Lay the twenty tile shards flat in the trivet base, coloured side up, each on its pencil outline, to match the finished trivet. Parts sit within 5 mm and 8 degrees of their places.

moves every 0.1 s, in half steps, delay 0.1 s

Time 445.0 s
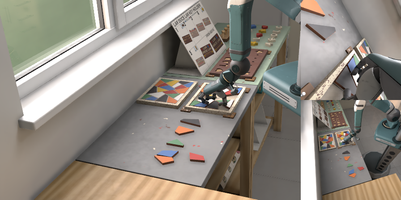C527 R546715659509597524407499536025t516519607i516575607m506544567e577576635

Rm500500503
Rm500500505
Rm500500505
R500498500m500500504
R500492500m500500503
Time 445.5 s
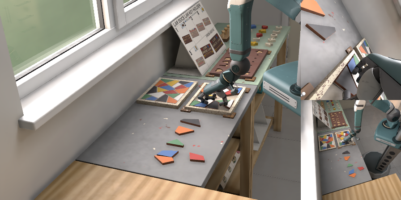C527 R546715659509597524407499536028t516517607i516577607m506544571e577576635

R500486500
R500478500
R500472500
R502472499
R502476499
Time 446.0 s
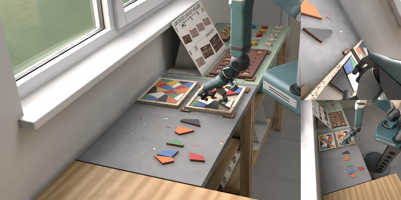C527 R546710659509597524407499536028t516517607i516577607m506544574e579571633

R500484500
R498490501
hold
hold
hold
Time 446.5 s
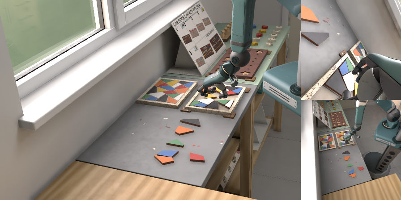C527 R546706659509597524407499536028t516517607i516577607m506544574e581568631

Rt500499501i499501502
Rt502496508i499507510
Rt504486515i498518516
Rt499477515i499523514
Rt498477509i501517507
hold
Rt499493499i501505499
